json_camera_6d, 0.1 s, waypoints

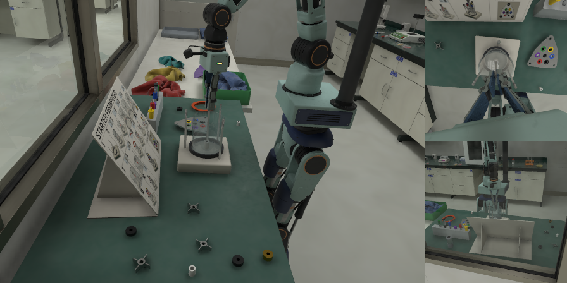R -9 -129 1062, -8 86 50, -38 -49 78, 7. Base. Camera 642, 8 -86 -50
{"arm": {"position": [-0.009, -0.129, 1.062], "rotation": [-0.921, 0.131, -0.367, -0.382, -0.489, 0.785], "gripper": 0.007}, "base": [0.000, 0.000, 0.000]}

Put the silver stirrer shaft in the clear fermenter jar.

{"arm": {"position": [-0.009, -0.121, 1.066], "rotation": [-0.921, 0.131, -0.367, -0.382, -0.488, 0.785], "gripper": 0.000}, "base": [0.000, 0.000, 0.000]}
